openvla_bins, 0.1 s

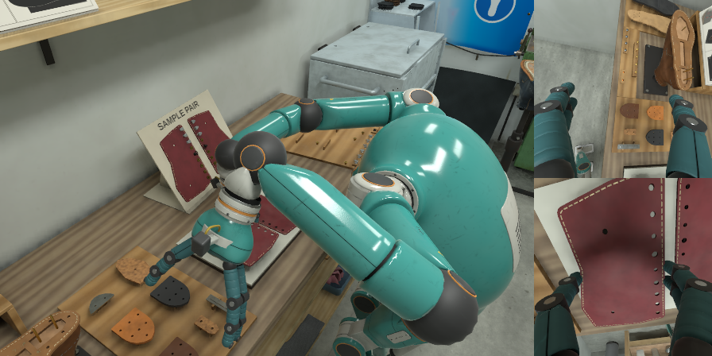R -83 136 1061, 1 81 58, 68 -43 60, 112, tips 0 -66 147, 12 62 148, -12 65 147. L -108 182 572, -42 89 16, -84 -45 31, 126, tips 0 75 145, 12 -74 147, -12 -74 147. Base. Camera 1611, 0 -81 -58

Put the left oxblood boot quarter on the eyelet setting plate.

128 129 129 128 128 128 197 128 128 128 128 128 128 128 128 128 128 128 128 128 128 128 255 128 128 128 128 128 128 128 128 128 128 128 128
